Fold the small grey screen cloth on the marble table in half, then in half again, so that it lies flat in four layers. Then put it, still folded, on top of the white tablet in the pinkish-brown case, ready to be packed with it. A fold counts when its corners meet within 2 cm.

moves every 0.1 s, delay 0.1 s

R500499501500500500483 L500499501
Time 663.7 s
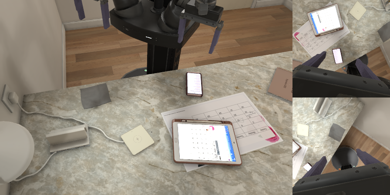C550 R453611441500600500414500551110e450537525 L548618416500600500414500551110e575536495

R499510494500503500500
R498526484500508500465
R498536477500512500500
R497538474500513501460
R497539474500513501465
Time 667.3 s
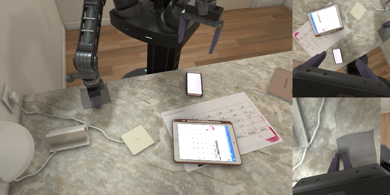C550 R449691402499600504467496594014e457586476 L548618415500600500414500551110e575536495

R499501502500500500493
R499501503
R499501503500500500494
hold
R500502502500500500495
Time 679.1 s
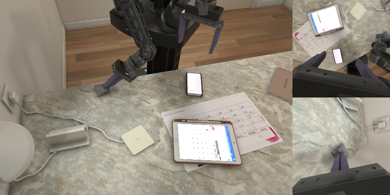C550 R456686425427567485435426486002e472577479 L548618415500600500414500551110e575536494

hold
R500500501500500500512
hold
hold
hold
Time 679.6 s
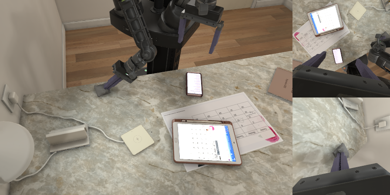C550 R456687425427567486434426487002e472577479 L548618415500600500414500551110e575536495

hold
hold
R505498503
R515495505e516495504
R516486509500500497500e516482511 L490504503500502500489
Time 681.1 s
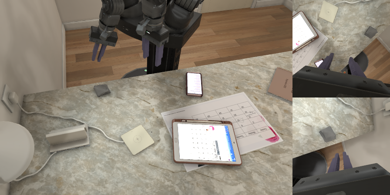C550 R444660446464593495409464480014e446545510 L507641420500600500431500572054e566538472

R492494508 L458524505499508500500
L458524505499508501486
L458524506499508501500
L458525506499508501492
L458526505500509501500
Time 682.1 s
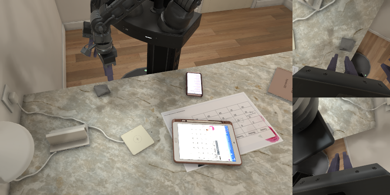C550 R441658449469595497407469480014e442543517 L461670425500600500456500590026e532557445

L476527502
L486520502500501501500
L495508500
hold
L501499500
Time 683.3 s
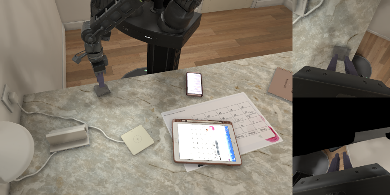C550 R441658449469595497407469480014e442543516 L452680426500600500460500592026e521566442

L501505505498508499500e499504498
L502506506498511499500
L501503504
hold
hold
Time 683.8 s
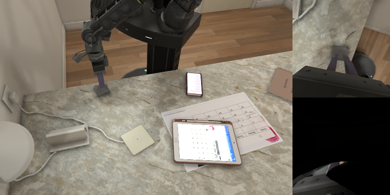C550 R441658449469595497407469480014e442543517 L452682427500600499469501595026e521567442

hold
R494501511 L502507504498507500500
R487503522 L503515508497514500500
R485503526 L502517508497513500500
R485503524 L501514504498508500500
R488503520 L500511502
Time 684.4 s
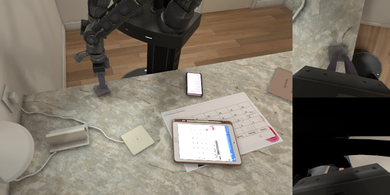C550 R436659456469595497407469480014e440541522 L452687429500600495484505599026e519568442

R490502517 L501507501
R494501511 L501503500500500500497
L501501501500500500509
hold
hold
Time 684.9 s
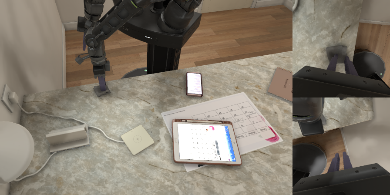C550 R432660463469595497407469480014e439540528 L452691429500600495487505599023e518570441

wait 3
L500501501500500500497
L500501502500500500493
L500501503
L501501504500500500490
L501501503
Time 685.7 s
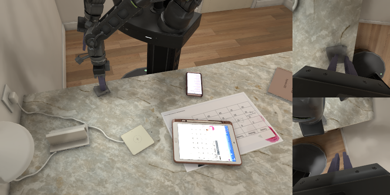C550 R432660463469595497407469480014e439540528 L452691430500600495487505599020e518570441

L501501503500500500497
hold
hold
hold
L501498501
L501494501500500500506
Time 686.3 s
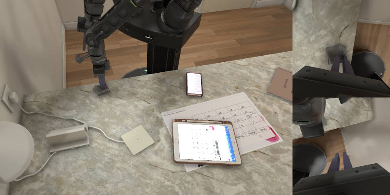C550 R432660463469595497407469480014e439540528 L452691431500600495487505599012e518570442

L501489501
L500486500500499500509
L499487496501493500500
L499491492502488500500
L499493490502485501500
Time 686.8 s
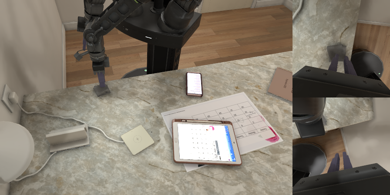C550 R432660463469595497407469480014e439540528 L452686430500600495483505598021e519567443

L499493490502484501505
R501499501 L499493491502485501500
L499493492502486501500
L499495495501491500500
hold
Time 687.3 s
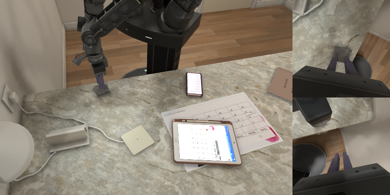C550 R432660463469595497407469480014e439540528 L451682425500600499456500590026e520568442

hold
hold
L508504502
L514509502
L512512502
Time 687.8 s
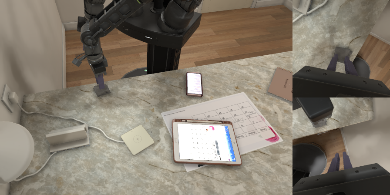C550 R432660463469595497407469480014e439540528 L453683425500600499454501589026e521567442

L507513501
L504512501
L503511501
L502509501
L501506501
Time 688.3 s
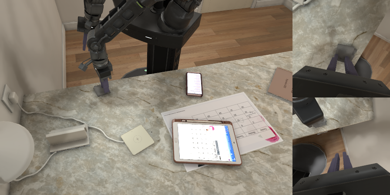C550 R432660463469595497407469480014e439540528 L456689425500600499454501589026e521569441

L501498500
L500492500
L497487501
L493483501
L490484500
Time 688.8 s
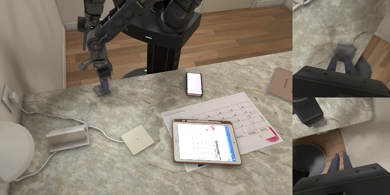C550 R432660463469595497407469480014e439540528 L455688425500600499454500589026e521568441

L490488499
L494494500
hold
hold
hold
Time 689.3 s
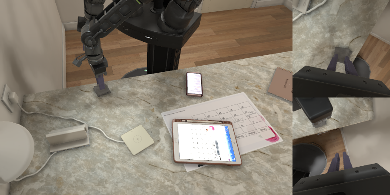C550 R432660463469595497407469480014e439540528 L451683424500600499454500589026e520568442

L494501497
L487503493500500500503
L486504492
L488504494
L494507497
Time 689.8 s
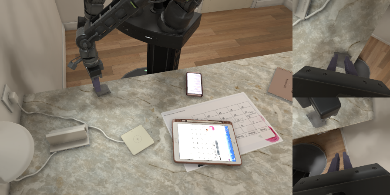C550 R432660463469595497407469480014e439540528 L446684421500600500454500589026e516572441

L500510500e499508496
L503510502
L505508503
L504506502
L504505502500500501497
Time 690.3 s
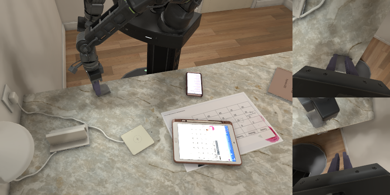C550 R432660463469595497407469480014e439540528 L446689422500600500454500589029e515575440

L504504502500500500496
L503501501500500500509
L501496501
L501491501
L502486502
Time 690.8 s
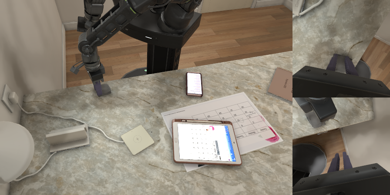C550 R432660463469595497407469480014e439540528 L447689422500600500453500589028e516575440

L504484503
L505486503
L505490503
L503494502
hold
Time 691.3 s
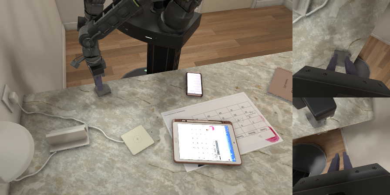C550 R432660463469595497407469480014e439540528 L449683423500600500454500589028e519570441

hold
hold
L505508502500501500497
L509516504500502500497
L508516504
L504513502
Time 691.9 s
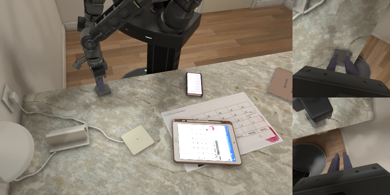C550 R432660463469595497407469480014e439540528 L451687424500600500455500589027e519571440

L503510501
L501506500500500500494
hold
L500502500500500500493
hold
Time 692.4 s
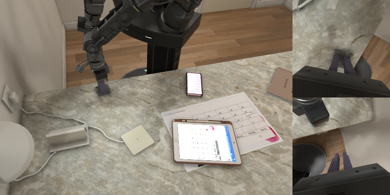C550 R432660463469595497407469480014e439540528 L452691424500600500455500589019e518572440

L500502500499500500495
hold
L500502499
hold
L500502500
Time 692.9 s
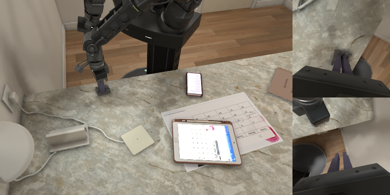C550 R432660463469595497407469480014e439540528 L451691424500600499455500589007e518572440

hold
hold
L500497500
L500491500
L500486501500500500495
L500481501
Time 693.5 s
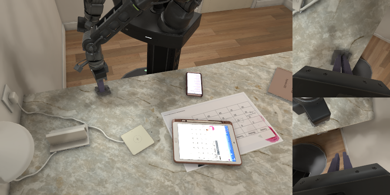C550 R432660463469595497407469480014e439540528 L451689424500600499455500589006e518572440

L501478501
L501477501
L501485501
hold
hold
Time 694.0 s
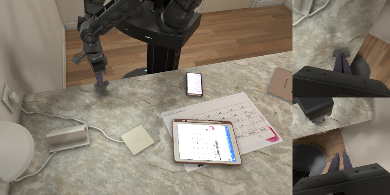C550 R432660463469595497407469480014e439540528 L451679424500600499455501589003e521566442

hold
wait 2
L498506498
L496513496
L495516495
L495515496
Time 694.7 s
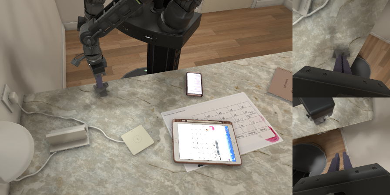C550 R432660463469595497407469480014e439540528 L450682423500600500455500589003e519569441

L496514496
L497513497
L498511498
L499508499500500500510
L501505500500500500509
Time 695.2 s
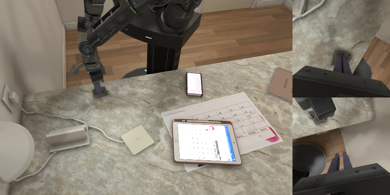C550 R432660463469595497407469480014e439540528 L448690421500600500455500589003e516574440

L502503501500500500519
hold
L502502501500500500524
L503502502
hold
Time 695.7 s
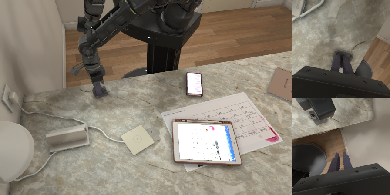C550 R432660463469595497407469480014e439540528 L448691420500600499456500590017e515575440

hold
hold
L502498502e503502497
L502494502e504499498
L501487501
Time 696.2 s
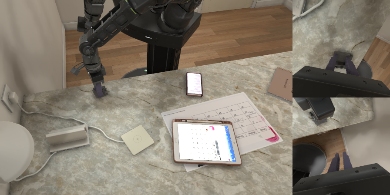C550 R432660463469595497407469480014e439540528 L449690421500600500456500590032e517575439

L500481501
L501478501
L501479501
L501486500
hold
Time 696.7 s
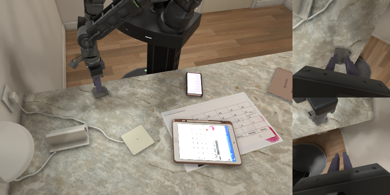C550 R432660463469595497407469480014e439540528 L449681421500600499456500590032e519570441

L500499500
hold
L502500502500501500497
L510504504499507500500
L518508506497514500500
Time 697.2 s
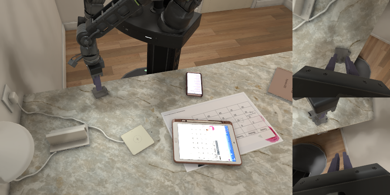C550 R432660463469595497407469480014e439540528 L449680421500600500456500590032e519570441

L519514507497513499500
L516517506499508499500
L510517504500504500500
L505514502
L502510502
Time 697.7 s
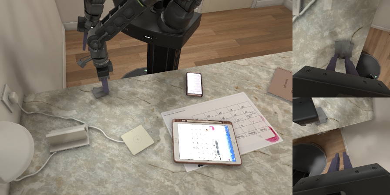C550 R432660463469595497407469480014e439540528 L457688424500600497473503596029e522568440

L501506502500500500504
L501503502
L501502503500500500510
L500502504
L500502504500500499516
